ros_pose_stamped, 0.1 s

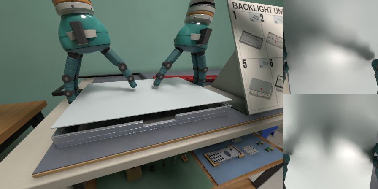R 431 -205 885, -1 13 -99, 0 -99 -13, 126, tips 0 -75 146, 12 75 147, -12 75 147. L 431 15 885, 1 -14 -99, 1 -99 14, 126, tips 0 75 145, 12 -75 147, -12 -75 146. Base. Head -14 26. Camera 189 -23 978, 87 -22 -44, -25 -97 0
right_pose: {position: {x: 0.4312, y: -0.2051, z: 0.8848}, orientation: {x: -0.998, y: -0.001, z: 0.004, w: 0.065}}
right_gripper: {position: 0.1261}
right_thumb: {thumb_x: 0.0000, thumb_y: -0.0751, thumb_z: 0.1456}
right_index: {index_x: 0.0115, index_y: 0.0748, index_z: 0.1467}
right_middle: {middle_x: -0.0115, middle_y: 0.0748, middle_z: 0.1467}
left_pose: {position: {x: 0.4305, y: 0.0151, z: 0.8849}, orientation: {x: 0.997, y: 0.006, z: 0.003, w: 0.072}}
left_gripper: {position: 0.1261}
left_thumb: {thumb_x: 0.0000, thumb_y: 0.0753, thumb_z: 0.1453}
left_index: {index_x: 0.0115, index_y: -0.0746, index_z: 0.1470}
left_middle: {middle_x: -0.0115, middle_y: -0.0746, middle_z: 0.1462}
base: {forward: 0.0000, left: 0.0000, turn_left: 0.000}
head: {pan: -0.249, tilt: 0.452}

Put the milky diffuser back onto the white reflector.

right_pose: {position: {x: 0.4313, y: -0.2022, z: 0.8848}, orientation: {x: -0.998, y: -0.002, z: 0.005, w: 0.066}}
right_gripper: {position: 0.1177}
right_thumb: {thumb_x: 0.0000, thumb_y: -0.0744, thumb_z: 0.1452}
right_index: {index_x: 0.0115, index_y: 0.0659, index_z: 0.1486}
right_middle: {middle_x: -0.0115, middle_y: 0.0685, middle_z: 0.1493}
left_pose: {position: {x: 0.4303, y: 0.0124, z: 0.8839}, orientation: {x: 0.997, y: 0.005, z: 0.002, w: 0.076}}
left_gripper: {position: 0.1179}
left_index: {index_x: 0.0115, index_y: -0.0684, index_z: 0.1494}
left_middle: {middle_x: -0.0115, middle_y: -0.0666, middle_z: 0.1490}
base: {forward: 0.0002, left: 0.0002, turn_left: 0.000}
